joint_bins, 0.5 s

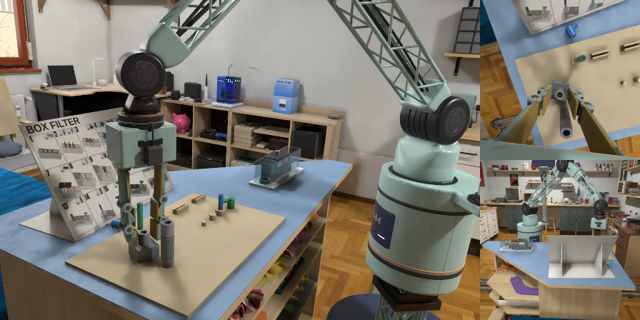R joints -18 46 90 0 44 75, 846 260 68, 0 0 -100, -85 -53 0, 44. Torso joints 31. Base. Camera 751 1014 465, -14 -95 -29, -99 13 6

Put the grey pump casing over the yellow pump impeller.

128 128 128 128 128 128 17 128 128 128 128
